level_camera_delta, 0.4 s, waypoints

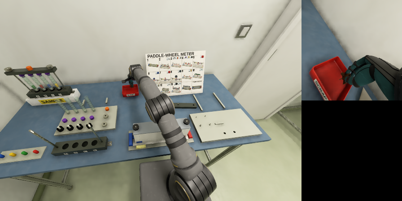R -138 517 642, -3 100 6, -38 -7 92, 5, tips 13 30 104, 20 48 105, 5 47 106. Base. Head -7 47. Camera 597, 0 73 68, 100 0 0

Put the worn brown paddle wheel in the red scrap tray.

R499543496500500500495t500507498i499496499m500497499 B500500500
